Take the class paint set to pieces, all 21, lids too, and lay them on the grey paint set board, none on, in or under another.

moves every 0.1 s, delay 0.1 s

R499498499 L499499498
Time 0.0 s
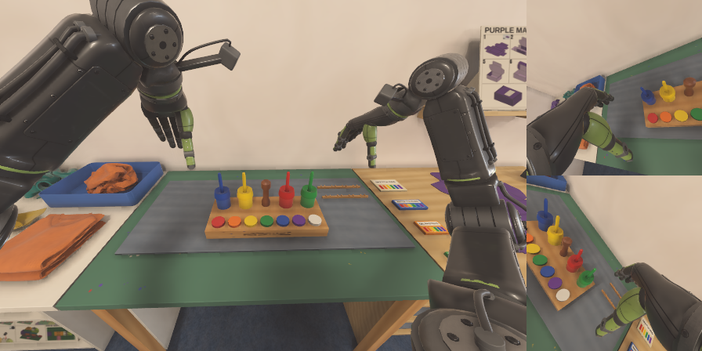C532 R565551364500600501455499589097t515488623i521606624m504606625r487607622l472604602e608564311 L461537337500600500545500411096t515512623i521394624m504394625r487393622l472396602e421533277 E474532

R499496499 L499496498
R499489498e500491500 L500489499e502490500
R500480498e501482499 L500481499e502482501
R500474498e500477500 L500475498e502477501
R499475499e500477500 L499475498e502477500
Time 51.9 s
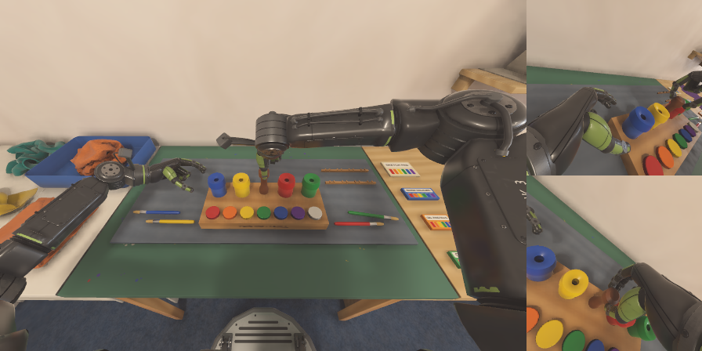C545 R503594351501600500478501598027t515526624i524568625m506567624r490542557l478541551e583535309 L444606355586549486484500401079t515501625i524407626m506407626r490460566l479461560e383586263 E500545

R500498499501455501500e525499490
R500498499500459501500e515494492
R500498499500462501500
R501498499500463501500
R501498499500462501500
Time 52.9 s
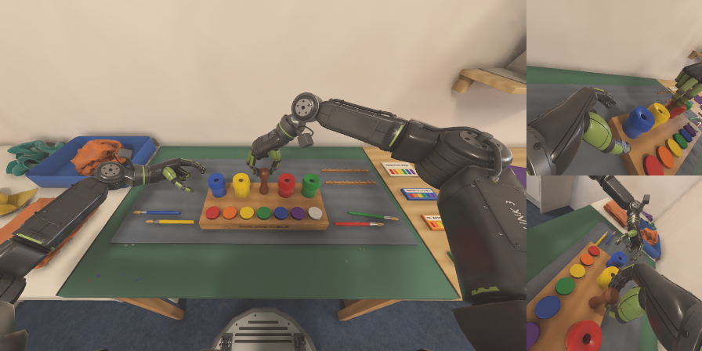C545 R503594351500600500402500479027t515526624i524569625m506568625r490542556l478542551e583550311 L444607355586549486484500401079t515501625i524407626m506407626r490460566l479461560e383586263 E500545

R501499498500444501500
R501500498501446501500e434497510 Le500501501
R501500497501453500500
R501499497501464499500
R502500497500481499500
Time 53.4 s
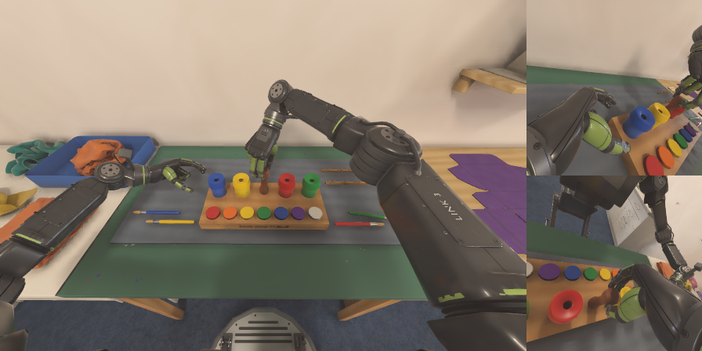C545 R503593351499600500455499411027t515526624i524568625m506567625r490542556l478542551e554550315 L444606355586549486484500401079t515501625i524407626m506407626r490460566l479461560e384586263 E500545

R502500498
R502500498501499499500
hold
hold
R501499498500500500500
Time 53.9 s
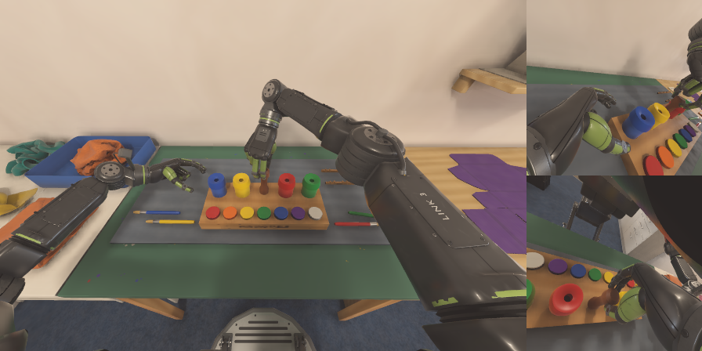C545 R503593351498600499460499409027t515525624i524567625m506567624r490542556l478542551e551550314 L444606355586549486484500401079t515501625i524407626m506407626r490460566l479461560e383586263 E500545

hold
hold
hold
R501499498501503499500t501509498i499497499m500497499r500501500
R502500498501508498500t500503500i500499500m500499500
R502500498501515498500t500499500i500501500m500501500r500499500
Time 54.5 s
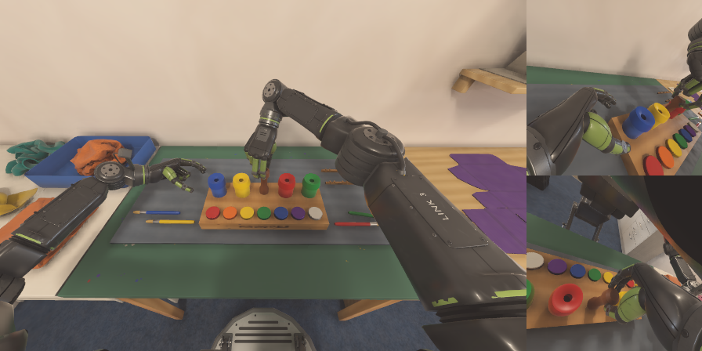C545 R503593351498600499457499410028t515525624i524568625m506567624r490543556l478542551e553550315 L444606355586549486484500401079t515501625i524407626m506407626r490460566l479461560e383586263 E500545

R502499498501523498500t501497500i500503500m500503500r500499500
R502499499500537499500t501496500i500506500m500505500e547504498
R502499500500550499500t501494500i500507500m500508500r500499504l500499504
R503499500500555499500l500499503e561498487
R502499499501555500500i500503500r500499507l501498506
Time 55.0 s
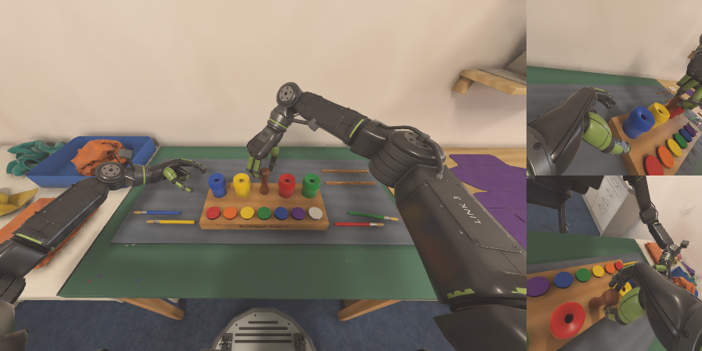C545 R503594351501600500412501453041t515519624i524574625m507574625r490541559l478541553e578552313 L444607355586549486484500401079t515501625i524407626m506407626r490460566l479461560e383586263 E500545

R501498499501551501500t500499500l500500503e542483485
R500498499501546501500r500500504l500500503
R500499499501542500500r500500502l500500502e517470489
R500499499500539500500r500500502
R501498499500537501500
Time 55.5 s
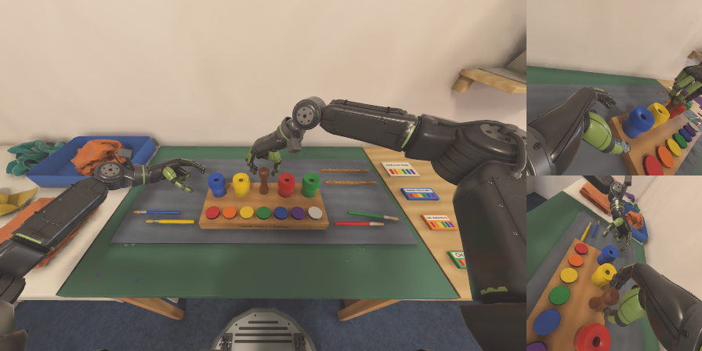C545 R503593351501600500405501531045t515517624i524576625m507576625r490540565l478540558e591542308 L444606355586549486484500401079t515501625i524407626m506407626r490460566l479461560e383586263 E500545

R501499499500537501500l501500501
R501499498500537500500e491487501
R500499499500538500500l500499501e488505507
R500499500500543500500e480510511
R501499499499549500500 L501499499
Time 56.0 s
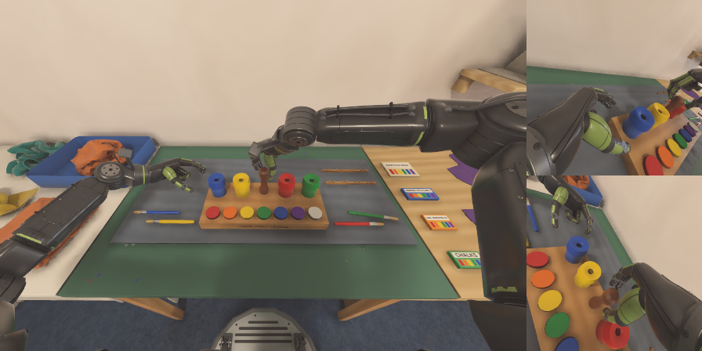C545 R503594351500600500454500589045t515517624i524576625m507576625r490540566l479539560e587535308 L444606355586549486484500401079t515501625i524407626m506407626r490460566l479461560e383586263 E500545

R501499499500554499500
R500499499500556499500e450493511
R500499498499556499500
R501499498499555499500e447497505
R501500498499555499500
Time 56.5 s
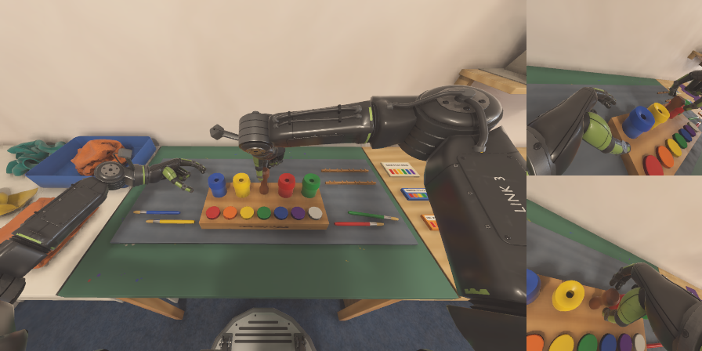C545 R503593351499600500550500587045t515517624i524576625m507576625r490540566l478539560e563532313 L444606355586549486484500401079t515501625i524407626m506407626r490460566l479461560e384586263 E500545

R501499498499556499500
R501500498499556499500
R502501498498555499500e455510497
R502501497498550499500e458498492
R501498498500542499500e463494490
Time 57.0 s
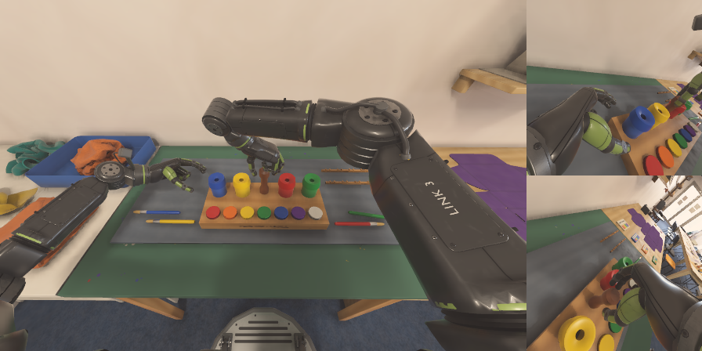C545 R504594351500600499600500502045t515517624i524576625m507576625r490540566l478539560e540536311 L444606355586549486484500401079t515501625i524407626m506407626r490460566l479461560e384586263 E500545

R500498498501529499500e473497491
R501498499501513500500
hold
hold
hold
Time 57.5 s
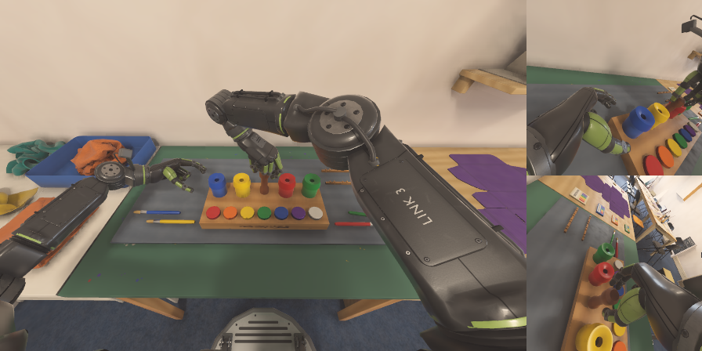C545 R504593351500600500594500467045t515517624i524576625m507576625r490540566l478539560e534535309 L445606355586549486484500401079t515501625i524407626m506407626r490460566l479461560e384586263 E500545

Rt500512500i500489500m500489500
hold
Rt500508500i500493500m500493500
Rt500503499i499500500m500501500r500500499l501500499
Rt501508498i499498499m500499499r500500497l501501498
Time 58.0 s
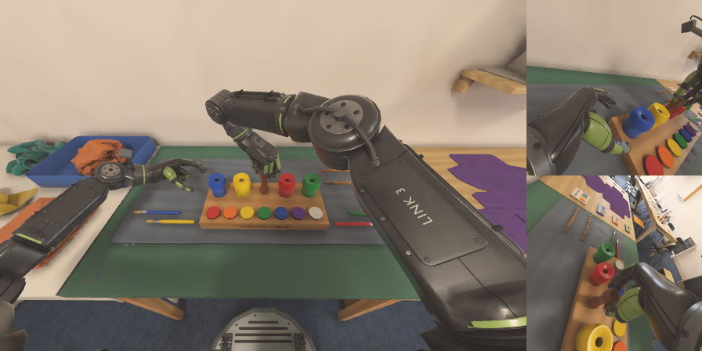C545 R504593351500600500595500468030t515524625i524568625m507568625r490540566l478539560e534535309 L444606355586549486484500401079t515501625i524407626m506407626r490460566l479461560e384586263 E500545

Rt501512497i499496499m500497499l501500497
R501499499500495500500r500500497l501500497
R502499499500485500500t501512497i499493498m499495498r500500497l501500497e508499502
R502499498500471501500m499494498r500500497e521499506
R502499499500456501500r500500497l500500498e533503509
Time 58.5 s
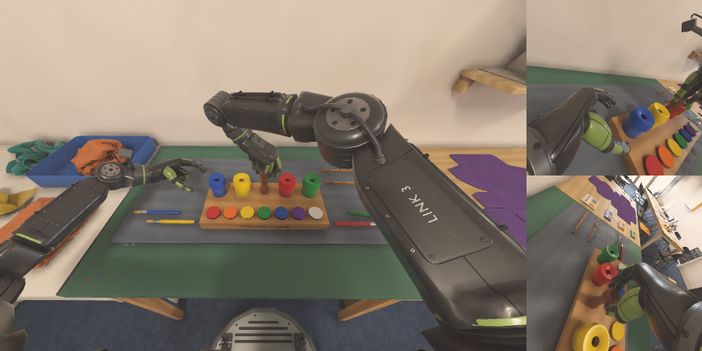C545 R504594351500600500600500490027t516526624i524568625m506567624r490540561l479539555e539534310 L445606355586549486484500401079t515501625i524407626m506407626r490460566l479461560e384586263 E500545

R501498500500447501500t500512497i499494499m500496499r500500497l500500498e539506509
R501497500501445501500l500500498
R501497500501445501500e541487500
R501498499501445501500r499501498l500501499
R501498499501445501500
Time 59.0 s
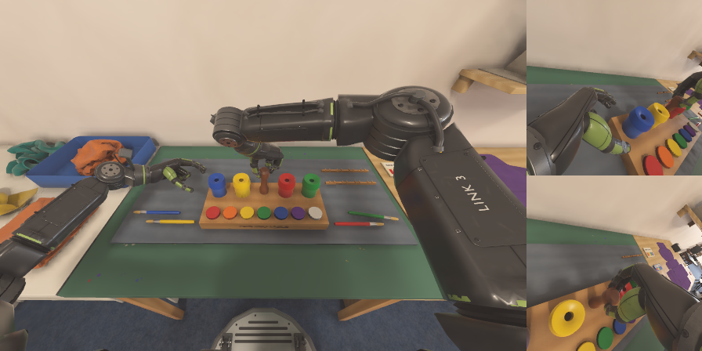C545 R504594351501600500561500579027t515526624i523568625m506567625r490540558l479540553e561532313 L444606355586549486484500401079t515501625i524407626m506407626r490460566l479461560e384586263 E500545

R501497500500444501500
R501497500500444501500t500512497r500501499l500501499
R501497499501445501500
R501497499501449501500e539510489
R500498500500454501500r500502499l500501499e526501490
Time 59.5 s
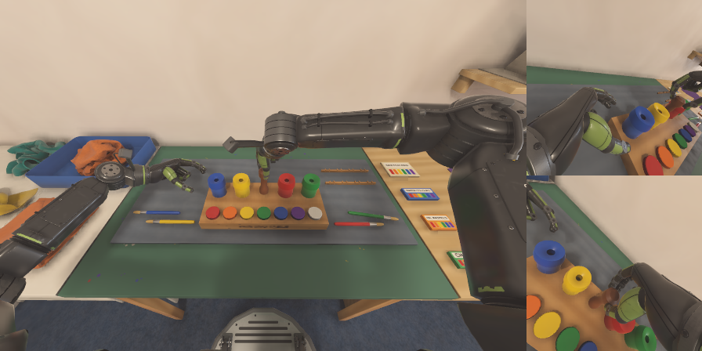C545 R503594351501600500464500593027t515526624i524568625m506567625r490541556l478541551e586535308 L444606355586549486484500401079t515501625i524407626m506407626r490460566l479461560e383586263 E500545

R500498499500459501500e517493491
R501497499500461501500
R501498500500462501500
R501498500500463501500
R501498499500462501500
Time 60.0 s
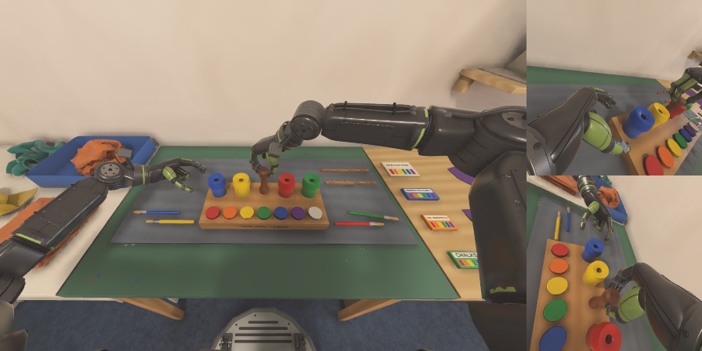C545 R503594351500600500414500551027t515526624i524568625m506567625r490543556l478542550e592537306 L444606355586549486484500401079t515501625i524407626m506407626r490460566l479461560e383586263 E500545

R501498499500460501500
R501498499500457500500
R501499499500452500500e466516514
R501499499500447501500
R501499498500444501500
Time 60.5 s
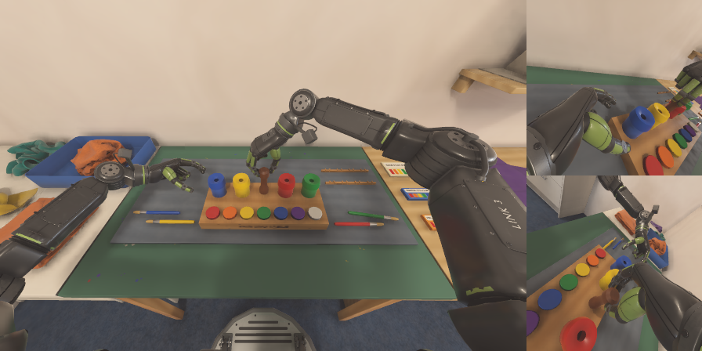C545 R503594351500600500407500463027t515526624i524568625m506568625r490543556l478542550e579551313 L444606355586549486484500401079t515501625i524407626m506407626r490460566l479461560e383586263 E500545

R501499498501445500500t499511497i499493498
R501499498501452500500
R501500497500461500500
R501499497500477499500
hold
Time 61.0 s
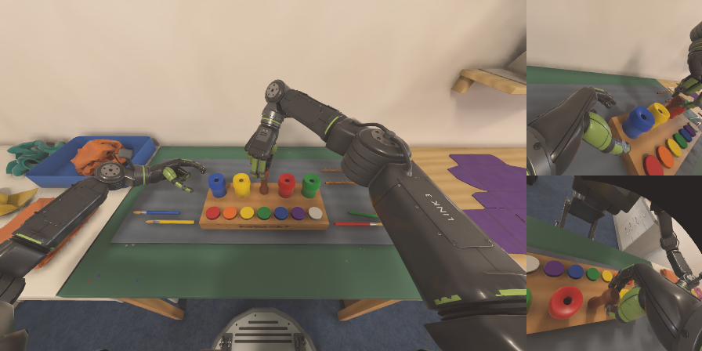C545 R503593351498600499458499409027t514525624i523567625m506567625r490543556l478542550e552551315 L444607355586549486484500401079t515501625i524407626m506407626r490460566l479461560e384586263 E500545

R502499498
hold
Rt500509498i500496499m500497499
R501499498500503499500t500503500i500499500m500499500
R501499498500507500500t500499500i500501500m500501500e507497501
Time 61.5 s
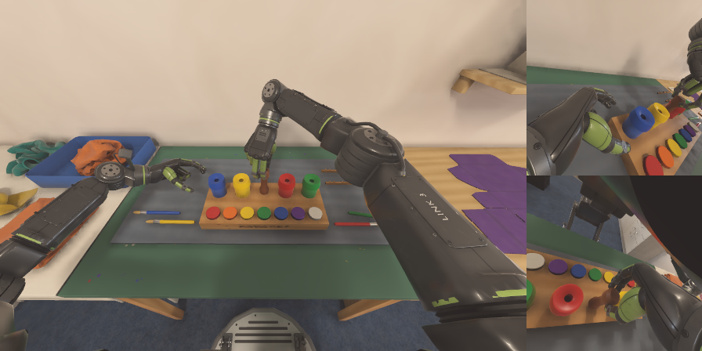C545 R503593351500600500458500409028t513525624i524567625m506567625r490543556l478542550e552551315 L444606355586549486484500401079t515501625i524407626m506407626r490460566l479461560e384586263 E500545

R502499499500514500500t500497500i500503500m500503500
R502499499500523499500t501496500i500505500m500505500
R502499499501537499500t501493500i500508500m500508500r500498504l501498504
R502499499501549500500t501495500r500499504l500499503e561502494
R502498499500554501500t501497500r500498507l501498505
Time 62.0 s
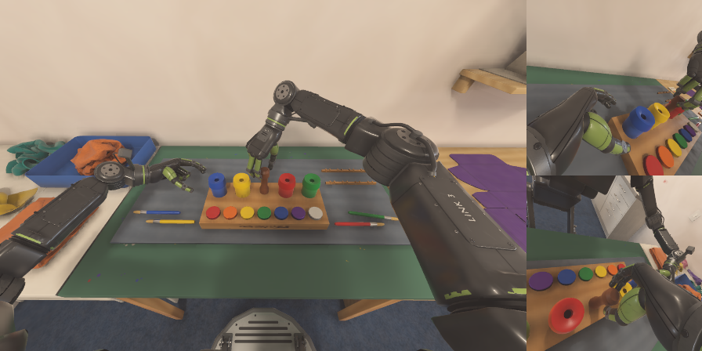C545 R504594351501600501417501445043t514518624i524576625m506575625r490542559l478540553e573551314 L444607355586549486484500401079t515501625i524407626m506407626r490460566l479461560e384586263 E500545

R501498499500554501500r500499504l500499503e552491485
R500499499500550500500r500500503
R500498499500545500500r500500502l500500502e528474486
R500498499501542501500m501500500r500500502
R501499499501539501500r500500502
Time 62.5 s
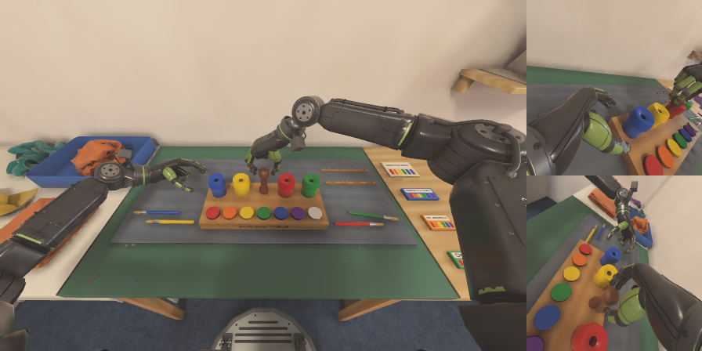C545 R503593351501600500405500531045t515517624i524577625m506577625r490541564l478539557e591540307 L444606355586549486484500401079t515501625i524407626m506407626r490460566l479461560e383586263 E500545

R501498499500536500500r500500502l501500502
R501498499500536500500e491470496
R500499499500536500500r500499501e489482500
R500499499500537500500e490502505
R500499499499540500500e483510510
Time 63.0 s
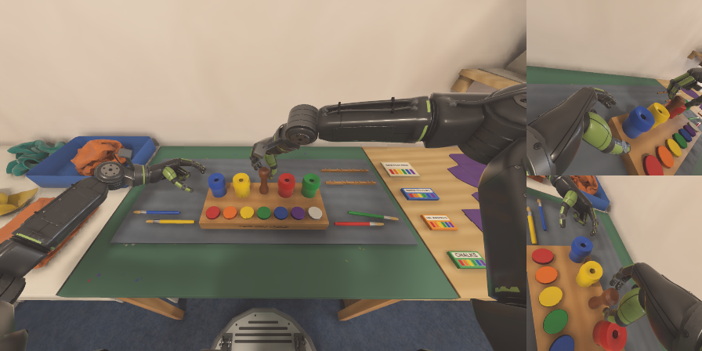C545 R503593351501600500439500579045t515517624i524577625m507576625r490540566l479539559e589530306 L444606355586549486484500401079t515501625i524407626m506407626r490460566l479461560e383586263 E500545

R501499499499547500500
R500499499500553500500
R500499499500556499500
R501499499500556499500e448497509
R501500498499556499500e446496505
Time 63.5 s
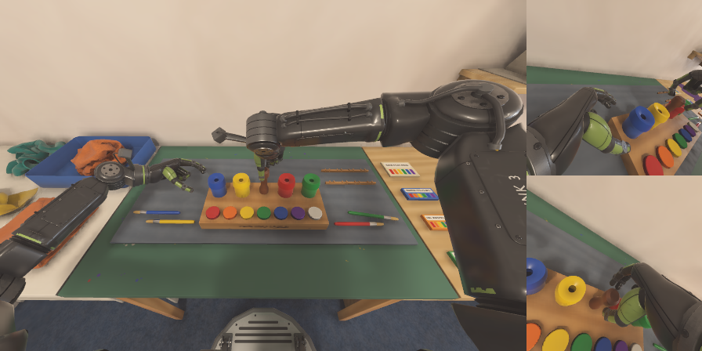C545 R503593352499600500527500596045t515517624i524577625m507576625r490540566l479539559e574530311 L444606355586549486484500401079t515501625i524407626m506407626r490460566l479461560e383586263 E500545

R501500498499555499500
R501499498499555499500
R501499498499556499500e458528504
R502500498498556499500e458522500
R502502497498552499500e458504493
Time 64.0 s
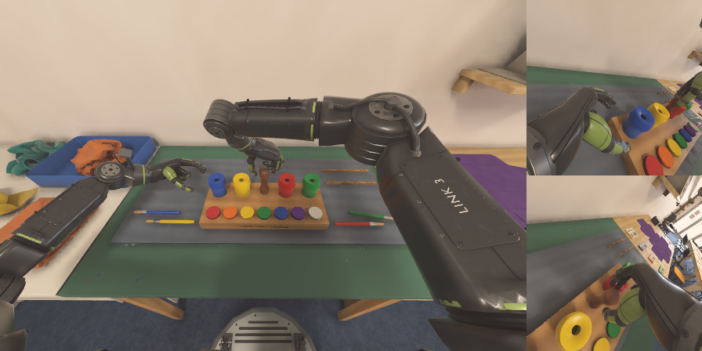C545 R504593351500600500599500515045t515517624i524577625m507577625r490540566l479539559e545537312 L444606355586549486484500401079t515501625i524407626m506407626r490460566l479461560e384586263 E500545

R501500498500544499500e462493489
R500498498500532499500e469496490
R501497499500516500500
hold
hold
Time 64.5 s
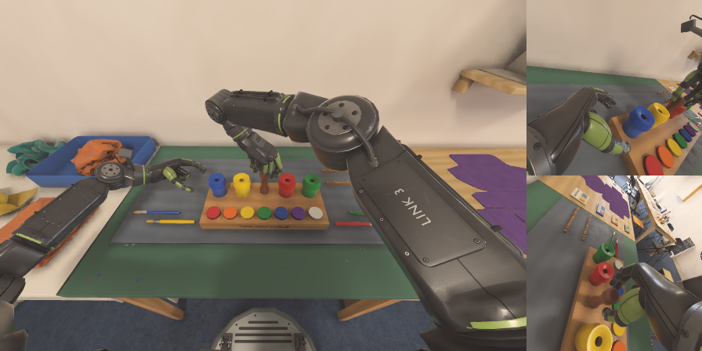C545 R504593351500600500594500467045t515517624i524577625m507576625r490540566l479539559e534535309 L445606355586549486484500401079t515501625i524407626m506407626r490460566l479461560e384586263 E500545

hold
Rt500509500i500491500m500491500
Rt500512500i500489500m500489500
Rt500511500i500489500m500489500
Rt500502500i499500500m500501500r500500499
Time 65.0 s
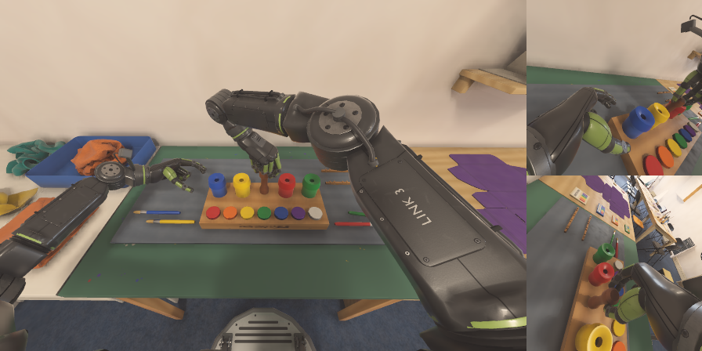C545 R504593351500600499595500468029t515524625i524568626m507568625r490540566l479539559e534535309 L444606355586549486484500401079t515501625i524407626m506407626r490460566l479461560e384586263 E500545

Rt501506498i499500499m499500499r500500498l500500498
Rt501511497i499497499m499497498r500500497
R501500499500497500500r500500497l501500497
R502499498500487500500t501512498i500494499m500494499r500500497e507498502
R502499498500474501500i500493499r500500497l501500498e519498505
R502499499500460501500r500500497l500500498e530502508
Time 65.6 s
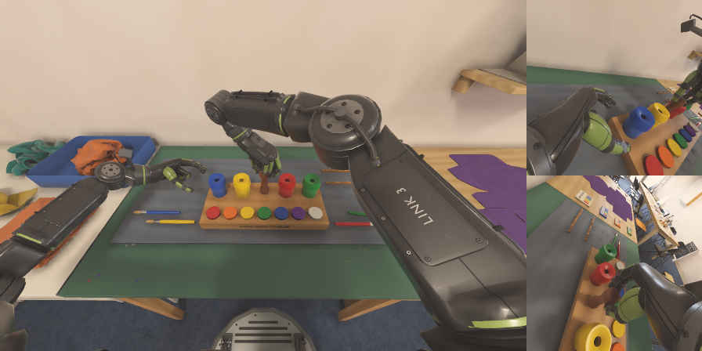C545 R504593351500600499598499481028t516526624i524568625m506568625r490540562l479539556e538534310 L445606355586549486484500401079t515501625i524407626m506407626r490460566l479461560e384586263 E500545

R502499499501450501500t499512497r500500497l500500498e539508510
R501498500501446501500r500500497l500500498
R501498500501445501500e540486500
R500498499501445501500r500501498l500501498
R501498499500446501500
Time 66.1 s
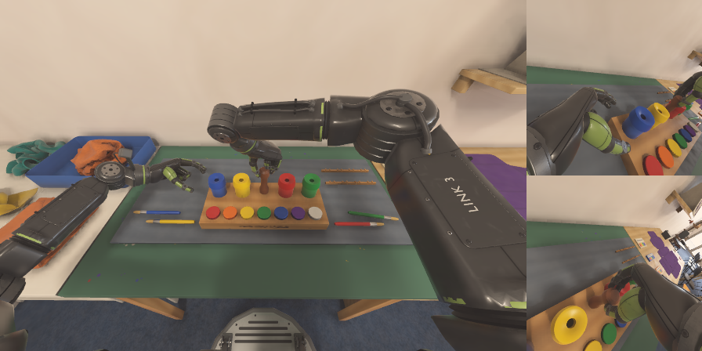C545 R504593351501600500573500569028t514525624i524567625m506567625r491540558l479540553e560532312 L444606355586549486484500401079t515501625i524407626m506407626r490460566l479461560e384586263 E500545

R501498500500446501500
R501498500501446501500t501512497r499501499l500501499
R501498499501445501500
R501498499500447501500
R501498500500451501500r500502499e534511490
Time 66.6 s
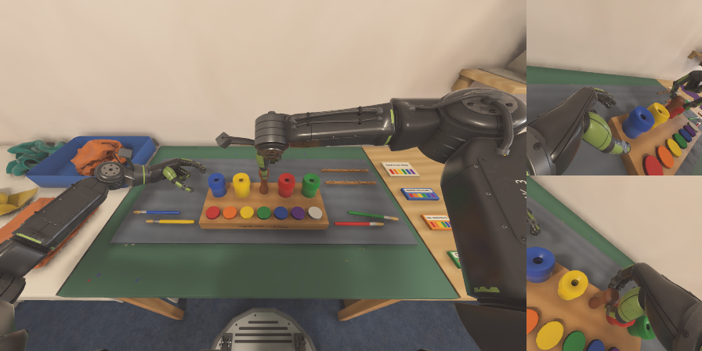C545 R503593351501600500479500598027t514525624i524567626m506567625r490541557l478541551e585535309 L444606355586549486484500401079t515501625i524407626m506407626r490460566l479461560e383586263 E500545

R501498500500455501500
R501498499500458501500
R501499499500460501500
R501499500499461501500
R501499500499460501500e495534506
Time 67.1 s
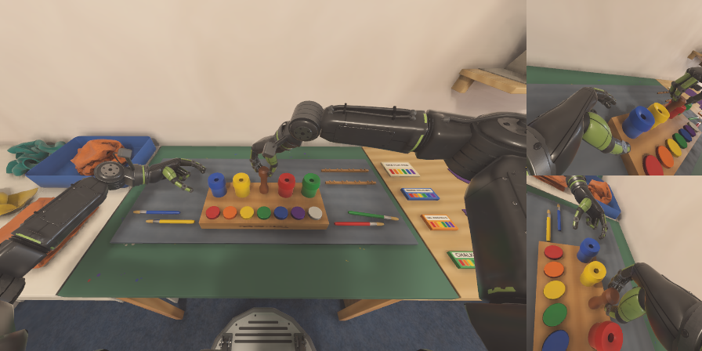C545 R503593351501600501415500553027t514526624i524567626m506567625r490543556l478541551e593543307 L444606355586549486484500401079t515501625i524407626m506407626r490460566l479461560e383586263 E500545

R501498499500459501500
R502498499500456500500
R501497499501450500500
R500497498500449501500
R501497498500456501500
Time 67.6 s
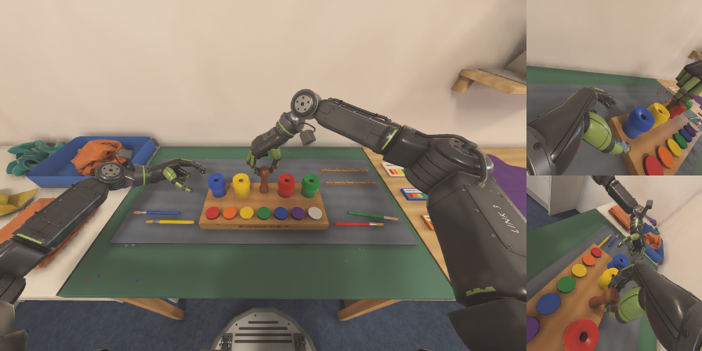C545 R503592351500600500404500472027t514526624i524567626m506567625r490543556l478541551e578555313 L444607355586549486484500401079t515501625i524407626m506407626r490460566l479461560e383586263 E500545

R501498498500469500500t502512497i498494498
R501498498501484500500
hold
hold
hold
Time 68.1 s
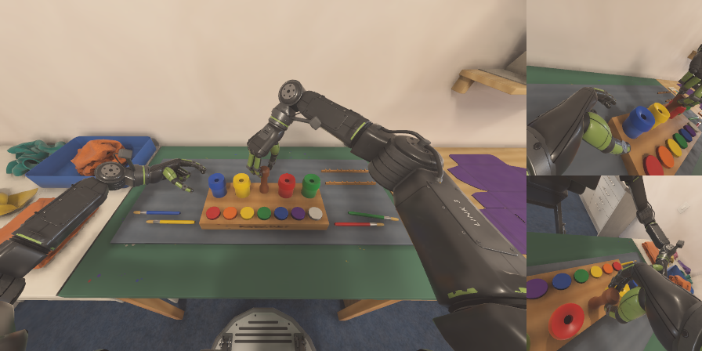C545 R503592351499600500421499438027t514526624i524568625m506567625r490543556l478541551e570555314 L444607355586549486484500401079t515501625i524407626m506407626r490460566l479461560e383586263 E500545

R501492500500502499500
R501485500500504499500t502511498i499495499
R501482500500513500500t502510498m500496499
R502482502500523500500e520491496 Le501502501
R502487509500531500500e523490495
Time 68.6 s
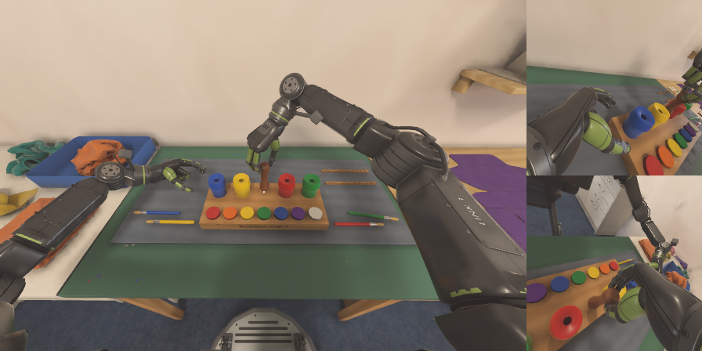C545 R503587351500600500416500446028t515526624i523568625m506567625r490543556l478541551e572552314 L444607355586549486484500401079t515501625i524407626m506407626r490460566l479461560e384586263 E500545

R501493516500536500500t501509498
R501497520500537500500
R501499522500538500500t500509498
R500499524501538500500e508490497
R500500526501538500500e504486497
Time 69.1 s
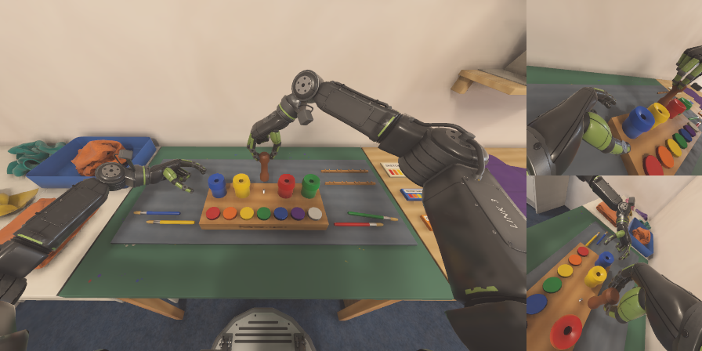C545 R503584362500600500401500515028t515526624i523568625m506568625r490543556l478541551e583547311 L444607355586549486484500401079t515501625i524407626m506407626r490460566l479461560e383587263 E500545

R501501531500538500500e495486500
R501501537500538500500
R500503542501538500500
R500504544501538499500
R501504545500538499500
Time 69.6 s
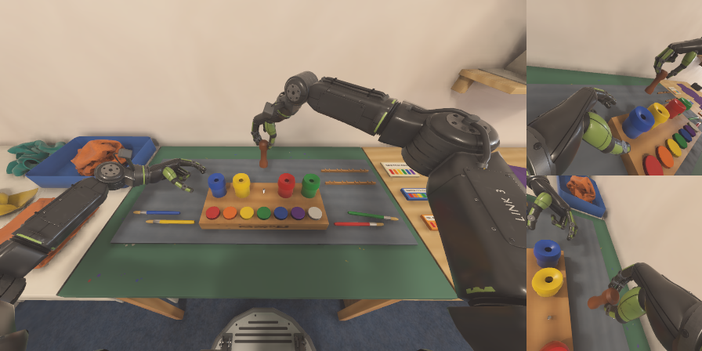C545 R503585379500600500429500571028t515526624i523568625m506568625r490543556l478541551e577542312 L444606355586549486484500401079t515501625i524407626m506407626r490460566l479461560e383586263 E500545

R501507543501537499500
R501519533501529499500
R501531521501519499500
R502535510501509499500e479517501
R502531501
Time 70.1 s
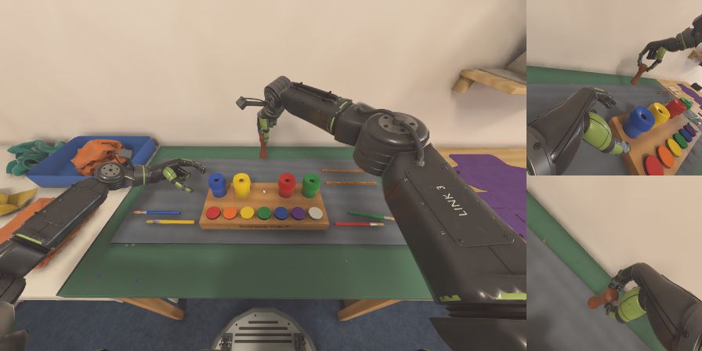C545 R503595400500600500480500598028t515526624i523568625m506568625r490543556l478541551e554546315 L444606355586549486484500401079t515501625i524407626m506407626r490460566l479461560e384586263 E500545

R501522498500501500500
R501514498
R501507498
hold
hold
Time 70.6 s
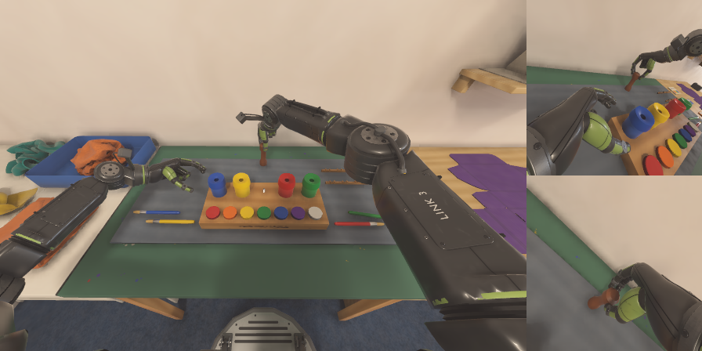C545 R503603400500600500481500598028t515525624i523568625m506567625r490543556l478541551e554549315 L444606355586549486484500401079t515501625i524407626m506407626r490460566l479461560e383586263 E500545

hold
Rt500504499i500498499m500498499
R501501498t500500501i500500501m500500501
Rt500498500i500502500m500502500
R501498498t500496500i500504500m500504500
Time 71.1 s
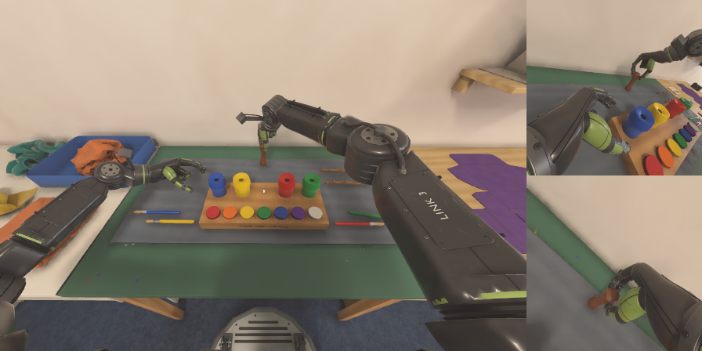C545 R503603400500600500481500598030t515524625i524569626m506568626r490543556l478541551e554549315 L444606355586549486484500401079t515501625i524407626m506407626r490460566l479461560e384586263 E500545

R501487498t500490499i500511499m500511499r500499502l500499501
R499474497t500479500i500521500m500522500r500497503l501497503
R493466488500499501500t500476500i500525500m500525500r500498506l500498505
R485464478500498502500i500517500r500499504
R477474468500498503500r500500503l500500502e511478497
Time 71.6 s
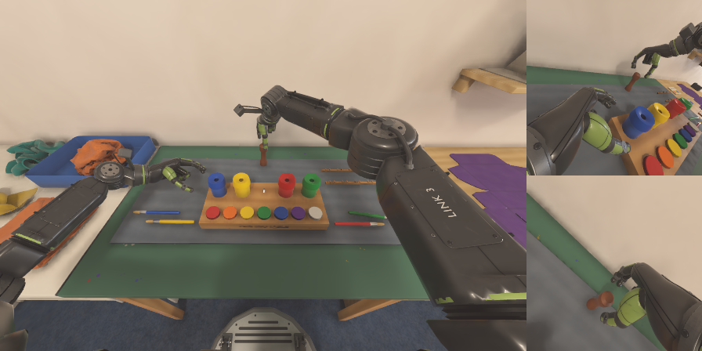C545 R500593397499600500480500598079t514500625i524594626m506594626r490540561l478539555e557542314 L444606355586549486484500401079t515501625i524407626m506407626r490460566l479461560e384586263 E500545

R470487461499498504500r500500502l501500502e507482497
R468495458498498504500r500500502
R468498457498498504500t501500500r500500502
R467498457499498504500r500500502l500500502
R467498457499498504500r500500502
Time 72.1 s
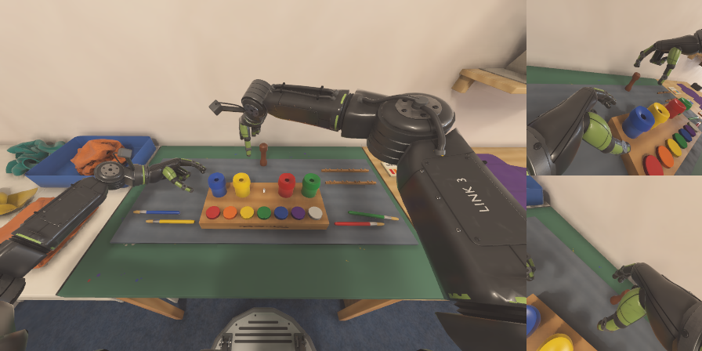C545 R485588378493600499477500597088t515496624i524598626m506598625r490540564l479539557e560535313 L444606355586549486484500401079t515501625i524407626m506407626r490460566l479461560e384586263 E500545

R467498457499498504500r500500502e490492498
R468500458499497504500e488493498
R472509463499498503500e486501500
R478518470499499503500e487506501
R487522481499499502500
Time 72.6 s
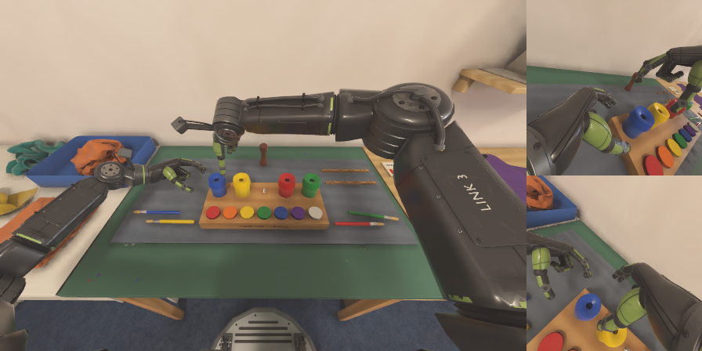C545 R467591355487599497474500596087t515496624i524598626m506598625r490540566l479539559e554533313 L444606355586549486484500401079t515501625i524407626m506407626r490460566l479461560e384586263 E500545

R496520491
R500511497
hold
hold
hold
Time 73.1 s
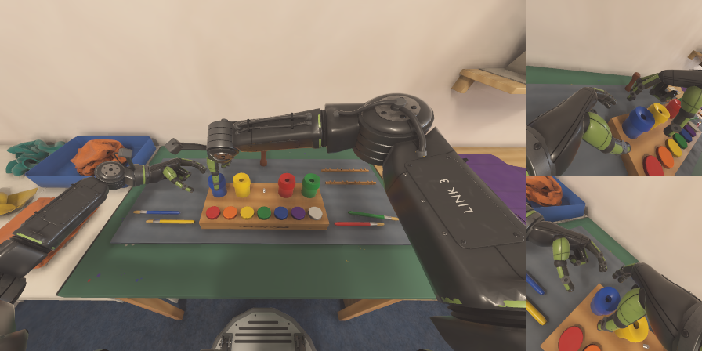C545 R464598351485599496473500596087t515496624i524598626m506598625r490540566l479539559e553536313 L444606355586549486484500401079t515501625i524407626m506407626r490460566l479461560e384586263 E500545

hold
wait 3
R500511499t500512500i500489500m500488500 L500498499
R500522499 L498498499
R500518498t500511500i500489500m500488500
R501505499t500511500i500489500m501488500
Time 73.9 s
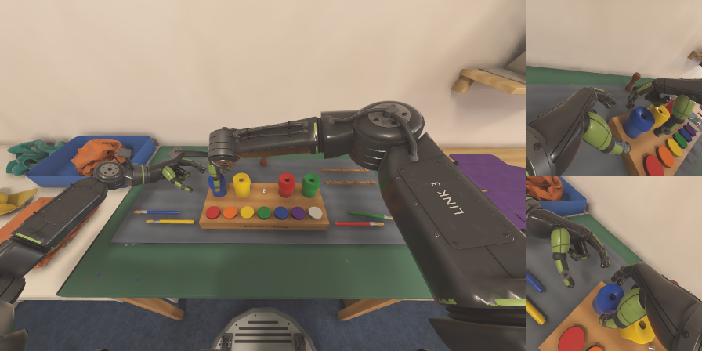C545 R464605351486599496473500596064t515507625i524586626m506586625r490540566l479539559e552540314 L444606355586549486484500401079t515501625i524407626m506407626r490460566l479461560e384586263 E500545

Rt500511500i500489500m501490500
Rt500503500i500499500m500499500
Rt500511499i499499500m499496499r500500498l500501499
R501497499t501520497i499495499m499492497r500500497l501500497 L502499499
R501487499t501522497i499491499m500489497r500500497l501501497 L509499498
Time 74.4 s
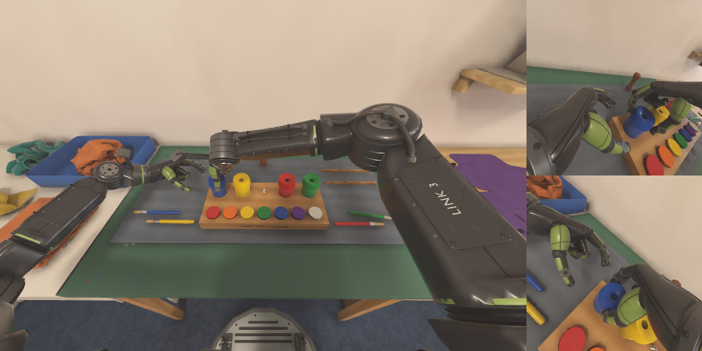C545 R464605351486599496473500596053t516514624i523581626m506581625r490540564l479539558e552540314 L444606355586549486484500401079t515501625i524407626m506407626r490460566l479461560e384586263 E500545

R501476499t501523496i499487498m500485497r500500497 L517499496
R501472499r500500497l500500498e501485497 L522498495
R501476499r500500497l500500498e500486497 L523498495
R501485499r500500497l500500498 L524499495
R501494499 L525499495
